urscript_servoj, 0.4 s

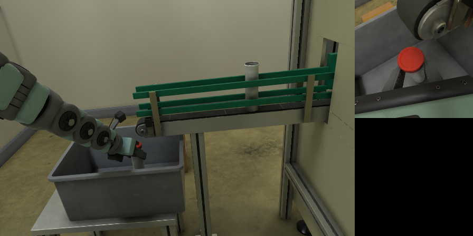R joints 88 -7 -23 4 -89 0 165, 665 111 540, 70 -1 -72, 0 -100 1, 41. Torso joints 272. Base. Camera 5 -346 1030, 83 36 -43, 35 -93 -11
servoj([1.5359, -0.1209, -0.3973, 0.0716, -1.5496, 0.0058, 2.8879])
rq_move(159)
set_torso([0.272])
set_base([0.000, 0.000, 0.0000])

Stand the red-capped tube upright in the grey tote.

servoj([2.0319, -0.1480, -0.2896, 0.0104, -1.7212, 0.0315, 2.6655])
rq_move(177)
set_base([0.000, 0.000, 0.0001])
